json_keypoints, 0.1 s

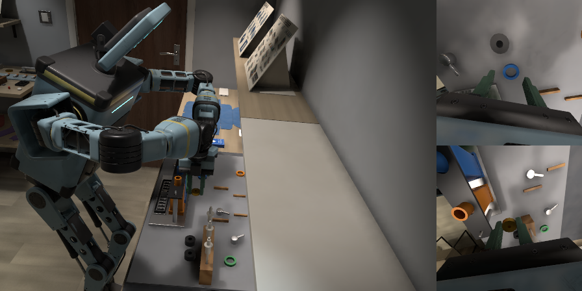R 477 -142 155, 4 -9 -100, 99 14 3, 28. L 428 153 48, -1 -1 -100, 97 -26 -1, 60. Base. Camera 692 -1065 831, -15 87 -47, 97 21 8
{"right": {"points": [471.8, -131.3, 274.0, 453.1, -145.3, 153.9, 500.8, -138.3, 155.3]}, "left": {"points": [429.2, 153.6, 167.7, 466.9, 142.2, 47.5, 389.6, 162.9, 47.9]}, "base": [0.0, 0.0, 0.000]}

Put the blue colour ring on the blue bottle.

{"right": {"points": [444.2, -133.3, 296.7, 442.7, -149.0, 177.3, 461.1, -140.9, 177.7]}, "left": {"points": [429.2, 153.5, 167.6, 467.0, 142.1, 47.4, 389.6, 162.8, 47.8]}, "base": [-0.2, -0.1, 0.000]}
